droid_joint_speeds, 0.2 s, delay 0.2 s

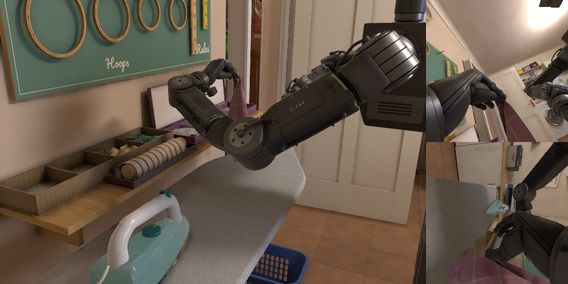R joints 72 46 -99 134 26 -32 -11, 400 15 1052, 69 29 -67, -34 94 6, 37, tips 12 15 104, 18 64 105, 3 64 105, -11 64 102, -23 66 92. L joints 48 24 -35 78 143 -74 -62, 495 17 1219, -36 -86 -37, -6 42 -91, 0, tips 10 -45 103, 21 -37 104, 4 -47 109, -11 -38 102, -23 -40 92. Torso joints 833. Base. Camera -9 1013 1366, 48 -82 -30, -86 -50 0

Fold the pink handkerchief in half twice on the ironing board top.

[0.00, 0.00, 0.00, 0.00, 0.00, 0.00, 0.00, 0.55, 0.000, 0.000, 0.000, 0.000, 0.000, 0.000, 0.000, 0.000, 0.000, 0.000, 0.000, 0.000, 0.000, 0.000, 0.000, 0.00, 0.00, 0.00, 0.00, 0.00, 0.00, 0.00, 1.00, 0.000, 0.000, 0.000, 0.000, 0.000, 0.000, 0.000, 0.000, 0.000, 0.000, 0.000, 0.000, 0.000, 0.000, 0.000, 0.000, 0.000, 0.000, 0.00]
